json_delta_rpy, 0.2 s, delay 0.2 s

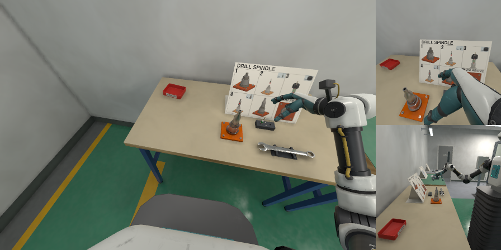R 536 -304 223, 11 60 -79, 98 -18 0, 96, tips 15 -12 123, 24 105 124, 6 106 125, -10 41 66, -22 39 60. Base. Camera 74 12 628, 62 9 -78, 14 -99 0

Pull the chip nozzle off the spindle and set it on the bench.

{"arm": {"position": {"x": 0.6, "y": 0.2, "z": -0.2}}, "base": {"forward": -1.7, "left": 6.2, "turn_left": 0.2}}
